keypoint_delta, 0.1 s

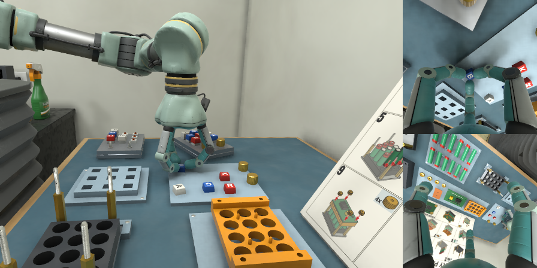R -57 -50 129, 0 100 0, -15 0 99, 142, tips 0 -82 147, 71 41 147, -71 41 147. L -33 214 482, 0 100 0, 100 0 0, 17, tips 0 16 132, 15 -9 132, -15 -9 132. Camera 1025, 1 28 96, 100 -4 0

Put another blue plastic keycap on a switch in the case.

R500500500500500500500500500 L499502500484499499517499499t500499500i498501500m503502500
